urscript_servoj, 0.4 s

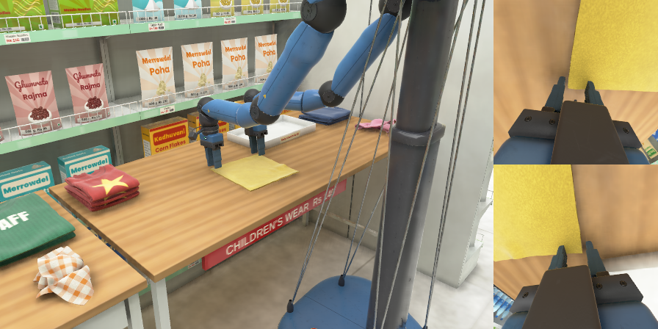R joints -19 26 63 3 -96 -61, 531 -49 825, -14 2 -99, 97 -18 -14, 39. L joints -6 29 58 -1 -95 -94, 569 164 826, -14 3 -99, -97 18 14, 40. Torso joints 737. Base. Camera -518 1152 1454, 62 -67 -40, -74 -68 -1
servoj([-0.3254, 0.4492, 1.0979, 0.0608, -1.6703, -1.0652]) # right
rq_move(149) # right
servoj([-0.1101, 0.5033, 1.0151, -0.0102, -1.6571, -1.6415]) # left
rq_move(146) # left
set_torso([0.737])
set_base([0.000, 0.000, 0.0000])

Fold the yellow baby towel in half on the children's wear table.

servoj([-0.3232, 0.4594, 1.0511, 0.0700, -1.6430, -1.0696]) # right
rq_move(160) # right
servoj([-0.1108, 0.5123, 0.9680, -0.0134, -1.6274, -1.6402]) # left
rq_move(162) # left
set_base([0.000, 0.000, -0.0002])
